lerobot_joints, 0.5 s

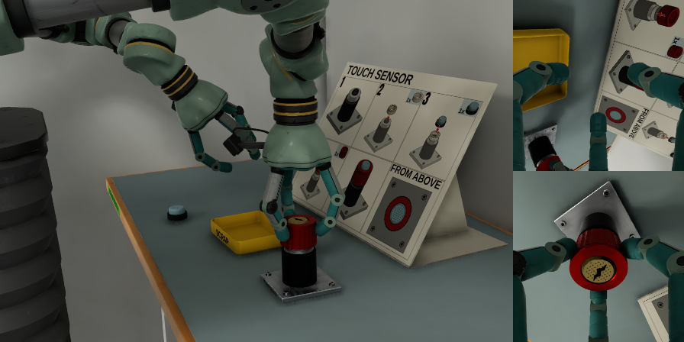R joints 102 15 -120 88 -97 75 -160, 527 -61 92, 0 0 -100, 90 44 0, 45, tips 0 -30 146, 26 16 146, -26 15 146. L joints 89 48 -101 128 -164 91 105, 534 199 143, 62 -2 -78, 58 69 44, 60, tips 0 38 146, 33 -19 147, -33 -19 147. Torso joints 414. Base. Camera 191 -865 409, 31 91 -26, 94 -34 -4
{"right_j1.pos": 101.8, "right_j2.pos": 14.6, "right_j3.pos": -120.4, "right_j4.pos": 87.8, "right_j5.pos": -97.1, "right_j6.pos": 74.9, "right_j7.pos": -160.0, "right_grip.pos": 32, "right_thumb_x.pos": 0.0, "right_thumb_y.pos": -30.4, "right_thumb_z.pos": 145.8, "right_index_x.pos": 26.1, "right_index_y.pos": 16.0, "right_index_z.pos": 146.0, "right_middle_x.pos": -26.2, "right_middle_y.pos": 15.1, "right_middle_z.pos": 145.5, "left_j1.pos": 89.0, "left_j2.pos": 47.9, "left_j3.pos": -101.2, "left_j4.pos": 127.8, "left_j5.pos": -164.1, "left_j6.pos": 90.5, "left_j7.pos": 105.0, "left_grip.pos": 42, "left_thumb_x.pos": 0.0, "left_thumb_y.pos": 38.2, "left_thumb_z.pos": 146.4, "left_index_x.pos": 32.7, "left_index_y.pos": -19.1, "left_index_z.pos": 146.5, "left_middle_x.pos": -32.8, "left_middle_y.pos": -19.2, "left_middle_z.pos": 146.5, "t1.pos": 414.1, "forward.pos": 0.0, "left.pos": 0.0, "turn_left.pos": 0.0}

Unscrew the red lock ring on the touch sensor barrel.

{"right_j1.pos": 101.1, "right_j2.pos": 15.0, "right_j3.pos": -119.1, "right_j4.pos": 87.9, "right_j5.pos": -98.5, "right_j6.pos": 76.0, "right_j7.pos": -126.9, "right_grip.pos": 39, "right_thumb_x.pos": 0.0, "right_thumb_y.pos": -36.9, "right_thumb_z.pos": 145.9, "right_index_x.pos": 31.8, "right_index_y.pos": 19.4, "right_index_z.pos": 146.6, "right_middle_x.pos": -32.1, "right_middle_y.pos": 18.5, "right_middle_z.pos": 146.0, "left_j1.pos": 88.9, "left_j2.pos": 47.9, "left_j3.pos": -101.2, "left_j4.pos": 127.8, "left_j5.pos": -164.0, "left_j6.pos": 90.5, "left_j7.pos": 104.9, "left_grip.pos": 43, "left_thumb_x.pos": 0.0, "left_thumb_y.pos": 38.4, "left_thumb_z.pos": 146.4, "left_index_x.pos": 32.7, "left_index_y.pos": -19.3, "left_index_z.pos": 146.1, "left_middle_x.pos": -32.8, "left_middle_y.pos": -19.4, "left_middle_z.pos": 146.1, "t1.pos": 414.1, "forward.pos": 0.0, "left.pos": 0.0, "turn_left.pos": 0.0}
